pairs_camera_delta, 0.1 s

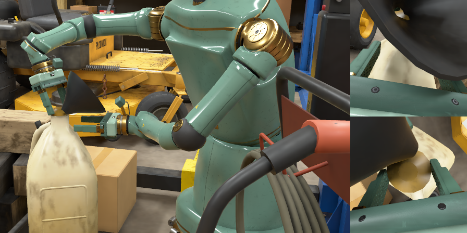R -373 -26 1545, 33 94 8, -48 24 -84, 65. L -303 23 1557, -100 -2 6, 6 -29 96, 84. Camera 1054, 4 -96 -29

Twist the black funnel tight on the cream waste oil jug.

R: position x=+0 y=+6 z=+1 rotation rx=-0.6 ry=+4.3 rz=+1.5 grip=-10 | L: position x=+0 y=+1 z=+0 rotation rx=+0.0 ry=+0.0 rz=-0.1
